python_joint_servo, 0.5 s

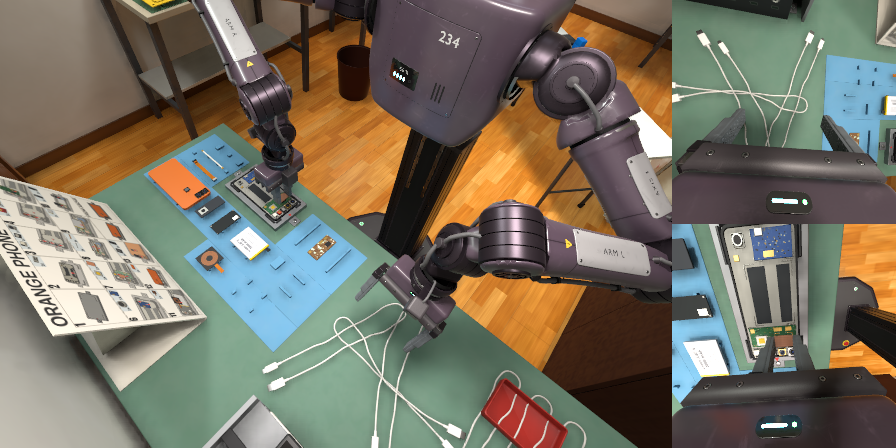R joints 97 46 -119 124 -67 -9 74, 354 -170 41, 1 0 -100, -100 -1 -1, 25. L joints 33 62 -32 126 -84 -28 135, 451 224 126, 40 -15 -91, -3 -99 15, 110. Torso joints 741. Base. Camera 676 269 719, -43 -35 -83, -69 72 6
right.servo_j([1.694, 0.796, -2.077, 2.165, -1.170, -0.165, 1.300])
right.gripper.move(0.025)
left.servo_j([0.582, 1.075, -0.553, 2.198, -1.470, -0.491, 2.356])
left.gripper.move(0.110)
torso.move(0.741)
base.move(0.000, 0.000, 0.000)

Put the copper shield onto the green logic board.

right.servo_j([1.675, 0.789, -2.085, 2.149, -1.156, -0.178, 1.290])
right.gripper.move(0.040)
